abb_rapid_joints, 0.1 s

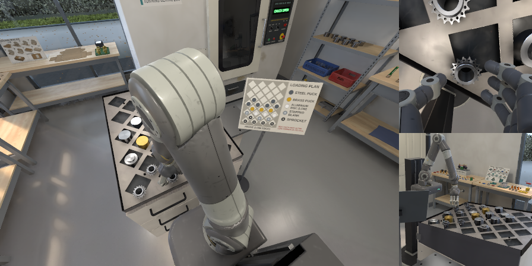R joints -38 14 -24 143 9 19 58, 401 87 63, 12 0 -99, 49 -87 6, 74, tips 0 -46 175, 30 41 178, 0 51 179, -30 42 178. Torso joints 828. Base. Head -27 48. Camera 9 121 798, 60 -31 -74, -45 -89 0
MoveAbsJ [-38.3,14.5,-23.7,143.5,9.0,19.4,58.0], vmax, fine, tool0;
g_MoveTo 73.8;
Set_thumb [0.0,-45.9,175.4];
Set_index [30.3,41.1,177.7];
Set_middle [0.0,51.2,178.8];
Set_ring [-30.3,41.7,178.0];
Set_torso [827.6];
Set_base [0.0,0.0,0.0];
Set_head [-27.1,47.8];

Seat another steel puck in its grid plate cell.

MoveAbsJ [-34.1,11.9,-25.8,143.3,6.2,22.6,52.8], vmax, fine, tool0;
g_MoveTo 100.1;
Set_thumb [0.0,-61.0,175.4];
Set_index [30.3,57.7,177.6];
Set_middle [0.0,62.9,177.7];
Set_ring [-30.3,58.5,177.9];
Set_base [0.1,0.0,0.0];
